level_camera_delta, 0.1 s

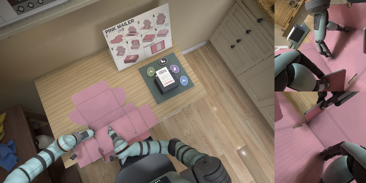R -141 1055 13, 1 100 -1, -60 1 80, 81, tips 13 -11 103, 18 89 104, 3 89 106. L -264 989 25, -6 99 11, -88 0 -48, 0, tips 13 -33 104, 14 -43 105, 5 -38 53. Base. Camera 1940, 0 96 27, 100 0 0

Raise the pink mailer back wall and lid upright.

R502510500496500497500t499499500i500500500m500494502 L500500499500500500500t503481492i503518491m500500500
